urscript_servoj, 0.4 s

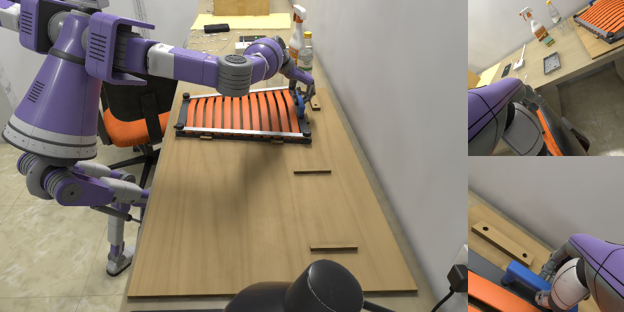R joints 98 74 -73 92 46 -74 76, 547 -499 848, 0 -2 -100, 62 -78 1, 12, tips 15 34 124, 23 61 125, 6 61 125, -10 34 65. L joints 98 127 -62 135 124 -53 -30, 297 362 984, 0 1 -100, -83 56 0, 96, tips 15 12 123, 21 -106 124, 4 -106 125, -13 -107 122. Torso joints 347. Base. Camera -497 -1041 1479, 61 51 -61, 62 -79 -3
servoj([1.7170, 1.2830, -1.2704, 1.6069, 0.8109, -1.2879, 1.3317]) # right
rq_move(223) # right
set_thumb([0.015, 0.034, 0.124]) # right
set_index([0.023, 0.061, 0.125]) # right
set_middle([0.006, 0.061, 0.125]) # right
set_ring([-0.010, 0.034, 0.065]) # right
servoj([1.7137, 2.2246, -1.0791, 2.3543, 2.1564, -0.9236, -0.5279]) # left
rq_move(0) # left
set_thumb([0.015, 0.012, 0.123]) # left
set_index([0.021, -0.106, 0.124]) # left
set_middle([0.004, -0.106, 0.125]) # left
set_ring([-0.013, -0.107, 0.122]) # left
set_torso([0.347])
set_base([0.000, 0.000, 0.0000])

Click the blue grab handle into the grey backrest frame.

servoj([1.7058, 1.2794, -1.2735, 1.6014, 0.8039, -1.2759, 1.3402]) # right
rq_move(254) # right
set_thumb([0.018, 0.061, 0.112]) # right
set_index([0.022, 0.047, 0.119]) # right
set_middle([0.005, 0.047, 0.118]) # right
set_base([0.000, 0.000, 0.0001])
